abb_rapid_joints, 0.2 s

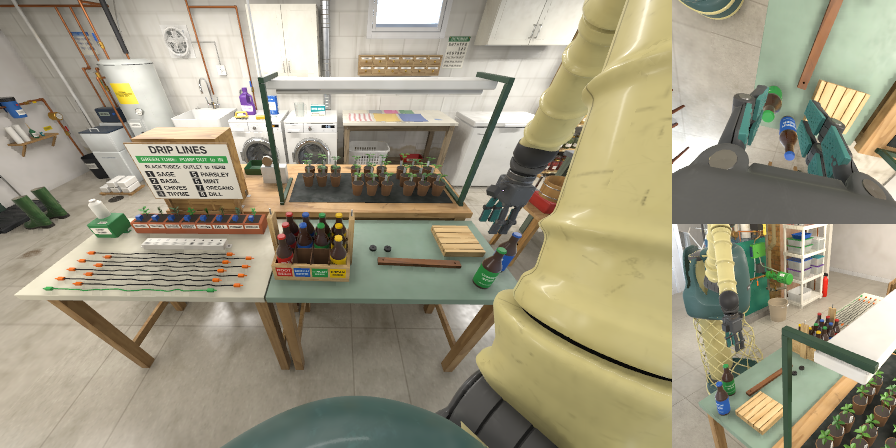R joints 161 19 -56 113 10 -41 53, 406 -724 1081, 1 0 -100, 88 -47 0, 50. Torso joints 654. Base. Camera 128 -38 1514, 70 -34 -62, -44 -90 0
MoveAbsJ [160.5,18.8,-55.6,112.9,9.7,-41.3,53.0], vmax, fine, tool0;
g_MoveTo 50.2;
Set_torso [653.8];
Set_base [0.0,0.0,0.0];

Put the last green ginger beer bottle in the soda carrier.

MoveAbsJ [158.7,21.5,-59.3,111.7,12.4,-39.8,46.9], vmax, fine, tool0;
